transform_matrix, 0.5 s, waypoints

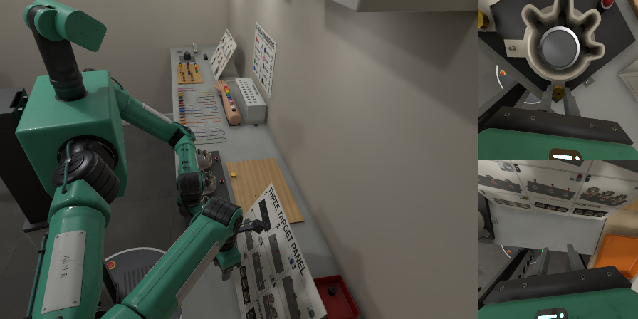R 339 -425 198, 0 0 -100, 15 -99 0, 36. L 326 -111 19, 0 0 -100, 46 -89 0, 22. Base. Camera 215 -825 900, 29 73 -62, 94 -34 3
right matrix: 0.989 0.148 -0.003 0.339 0.148 -0.989 0.002 -0.425 -0.003 -0.003 -1.000 0.198; gripper: 0.036
left matrix: 0.890 0.456 -0.002 0.326 0.456 -0.890 0.001 -0.111 -0.001 -0.002 -1.000 0.019; gripper: 0.022
base: 0.000 0.000 0.000

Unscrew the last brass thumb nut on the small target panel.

right matrix: 0.989 0.148 -0.003 0.339 0.148 -0.989 0.001 -0.425 -0.002 -0.001 -1.000 0.198
left matrix: 0.663 0.748 -0.003 0.324 0.748 -0.663 0.001 -0.111 -0.001 -0.003 -1.000 0.018; gripper: 0.000
